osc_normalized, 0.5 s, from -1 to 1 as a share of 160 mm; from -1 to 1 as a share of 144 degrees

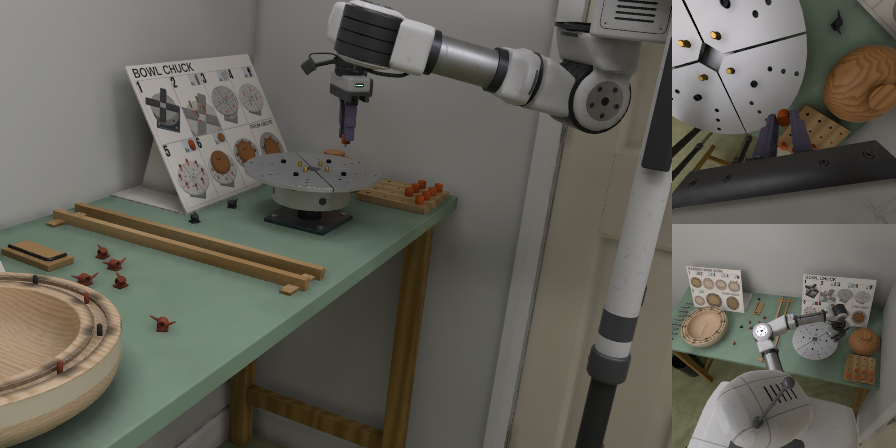R 704 -127 157, -2 -1 -100, 69 -72 -1, 18. Base. Camera 92 1239 468, 39 -86 -32, -90 -44 8

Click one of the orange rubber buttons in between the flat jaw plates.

[0.513, 0.419, -0.039, 0.001, -0.001, 0.000, 1.00, 0.000, 0.000, 0.000]
